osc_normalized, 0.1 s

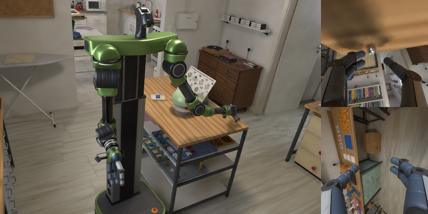R 499 -359 268, 62 -12 -78, -78 0 -62, 72, tips 0 -45 146, 12 44 147, -12 44 147. L 105 936 48, 1 70 -71, -95 22 21, 42, tips 0 30 145, 12 -29 146, -12 -29 147. Base. Camera 1252 -738 1093, -71 53 -47, 56 82 9

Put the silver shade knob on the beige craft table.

[0.000, 0.000, 0.000, 0.000, 0.000, 0.000, -0.14, 0.000, 0.000, 0.000, 0.000, 0.000, 0.000, 0.000, 0.000, 0.000, 0.000, 0.000, 0.000, 0.000, 0.000, 0.000, 0.51, 0.000, 0.000, 0.000, 0.000, 0.035, -0.027, 0.000, 0.000, 0.000, 0.000, 0.000, 0.000]
